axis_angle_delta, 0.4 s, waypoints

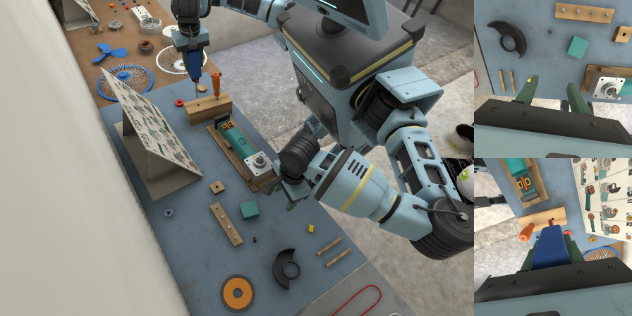R 458 -244 264, 0 -1 -100, 100 3 0, 42. L 375 301 167, 0 0 -100, 1 -100 0, 56. Base. Camera 660 586 861, -25 -54 -81, -92 39 3

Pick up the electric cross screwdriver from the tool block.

right position: 0.0 0.0 0.1; rotation: -0.90 -0.33 0.27 0.2; gripper: 3.2
left position: 0.0 0.0 0.0
base: 0.0 1.2 0.0
